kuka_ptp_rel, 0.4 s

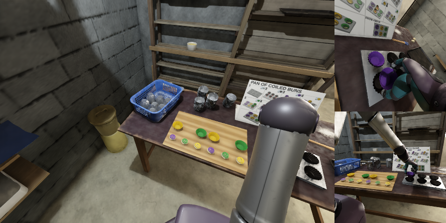R joints -1 44 -30 97 -5 13 42, 574 -250 74, 0 0 -100, 59 -80 0, 60, tips 15 9 125, 24 85 126, 6 83 125, -10 41 63, -21 40 57. Torso joints 705. Camera 18 183 744, 66 26 -70, 36 -93 0

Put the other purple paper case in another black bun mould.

PTP_REL {A1 0.07, A2 2.52, A3 0.13, A4 0.42, A5 0.58, A6 -2.64, A7 0.65}
GRIP(56.6)
